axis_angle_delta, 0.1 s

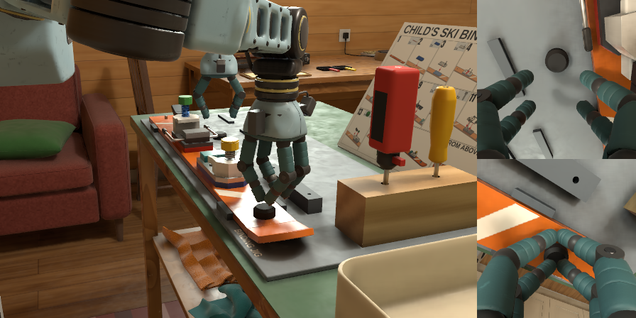R 371 -319 874, -2 -1 -100, 50 -86 0, 0, tips 19 -6 132, 19 7 132, -19 8 131, -19 -8 131. L 443 156 888, 0 0 -100, -97 26 0, 45, tips 18 31 131, 19 -31 131, -19 -31 131, -19 31 131. Base. Camera 89 -955 1140, 32 90 -30, 94 -34 0

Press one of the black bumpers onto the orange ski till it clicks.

right position: 0.0 0.0 -0.6; thumb: 0.0 0.8 -0.3; index: 0.0 -1.1 -0.6; middle: 0.0 -0.9 -0.4; ring: 0.0 1.0 -0.4
left position: 0.0 0.0 0.0; gripper: 4.6; thumb: 0.0 0.0 0.0; index: 0.0 0.0 0.0; middle: 0.0 0.0 0.0
base: 0.0 0.0 0.0
